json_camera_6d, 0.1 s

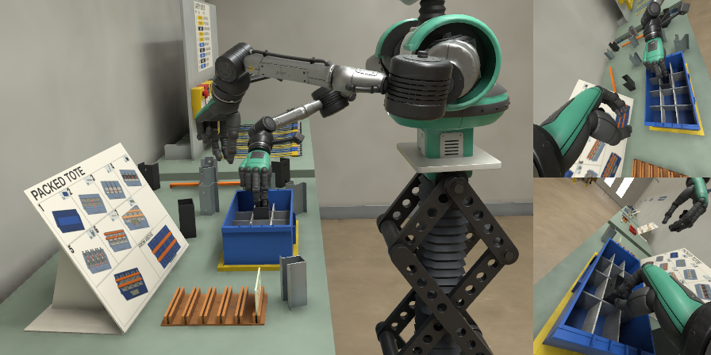R -13 61 1416, 0 100 -2, -14 -2 -99, 2, tips 15 37 125, 24 52 126, 6 55 126, -10 43 56, -22 42 51. L -84 -46 1163, 3 97 25, 46 21 -86, 24, tips 15 -27 124, 24 -67 125, 6 -66 125, -10 -40 66, -22 -39 59. Base. Camera 507, -4 -97 -25
{"right": {"position": [-0.013, 0.061, 1.416], "rotation": [0.990, 0.000, -0.142, -0.142, -0.023, -0.990], "gripper": 0.002, "thumb": [0.015, 0.037, 0.125], "index": [0.024, 0.052, 0.126], "middle": [0.006, 0.055, 0.126], "ring": [-0.010, 0.043, 0.056], "little": [-0.022, 0.042, 0.051]}, "left": {"position": [-0.084, -0.046, 1.163], "rotation": [0.888, -0.147, 0.436, 0.459, 0.211, -0.863], "gripper": 0.024, "thumb": [0.015, -0.027, 0.124], "index": [0.024, -0.067, 0.125], "middle": [0.006, -0.066, 0.125], "ring": [-0.010, -0.040, 0.066], "little": [-0.022, -0.039, 0.059]}, "base": [0.000, 0.000, 0.000]}

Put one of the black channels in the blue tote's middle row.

{"right": {"position": [-0.013, 0.062, 1.417], "rotation": [0.990, 0.000, -0.142, -0.142, -0.023, -0.990], "gripper": 0.010, "thumb": [0.016, 0.032, 0.125], "index": [0.024, 0.061, 0.125], "middle": [0.006, 0.060, 0.126], "ring": [-0.010, 0.042, 0.058], "little": [-0.021, 0.040, 0.053]}, "left": {"position": [-0.084, -0.046, 1.163], "rotation": [0.888, -0.147, 0.436, 0.459, 0.211, -0.863], "gripper": 0.024, "thumb": [0.015, -0.027, 0.124], "index": [0.024, -0.067, 0.125], "middle": [0.006, -0.066, 0.125], "ring": [-0.010, -0.040, 0.065], "little": [-0.021, -0.039, 0.060]}, "base": [0.000, 0.000, 0.000]}
